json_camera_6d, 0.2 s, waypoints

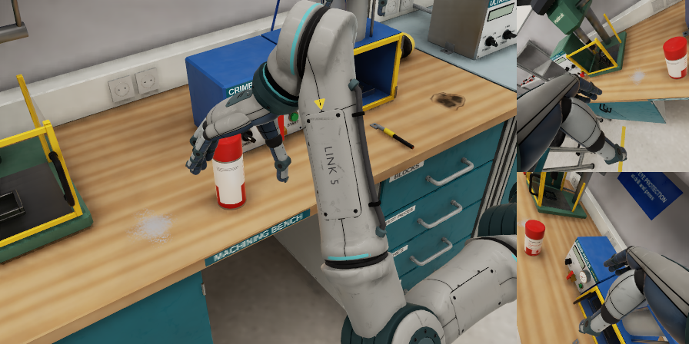R 193 -338 1031, 1 81 58, -92 -21 32, 93, tips 15 -10 122, 21 103 119, 4 105 123, -13 105 119, -28 101 98. L -22 -10 690, 5 79 61, 93 19 -32, 93, tips 15 10 122, 21 -103 119, 4 -105 123, -13 -106 119, -28 -102 98. Camera 731, -5 -79 -61
{"right": {"position": [0.193, -0.338, 1.031], "rotation": [-0.384, 0.542, -0.747, -0.923, -0.213, 0.319], "gripper": 0.093, "thumb": [0.015, -0.010, 0.122], "index": [0.021, 0.103, 0.119], "middle": [0.004, 0.105, 0.123], "ring": [-0.013, 0.105, 0.119], "little": [-0.028, 0.101, 0.098]}, "left": {"position": [-0.022, -0.010, 0.690], "rotation": [0.367, -0.581, 0.727, 0.929, 0.190, -0.317], "gripper": 0.093, "thumb": [0.015, 0.010, 0.122], "index": [0.021, -0.103, 0.119], "middle": [0.004, -0.105, 0.123], "ring": [-0.013, -0.106, 0.119], "little": [-0.028, -0.102, 0.098]}}

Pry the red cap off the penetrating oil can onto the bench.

{"right": {"position": [0.191, -0.314, 1.032], "rotation": [-0.421, 0.459, -0.782, -0.905, -0.270, 0.329], "gripper": 0.093, "thumb": [0.015, -0.010, 0.122], "index": [0.021, 0.103, 0.119], "middle": [0.004, 0.105, 0.123], "ring": [-0.013, 0.105, 0.119], "little": [-0.028, 0.101, 0.098]}, "left": {"position": [-0.022, -0.010, 0.690], "rotation": [0.366, -0.580, 0.727, 0.929, 0.191, -0.316], "gripper": 0.093, "thumb": [0.015, 0.010, 0.122], "index": [0.021, -0.103, 0.119], "middle": [0.004, -0.105, 0.123], "ring": [-0.013, -0.106, 0.119], "little": [-0.028, -0.102, 0.098]}}
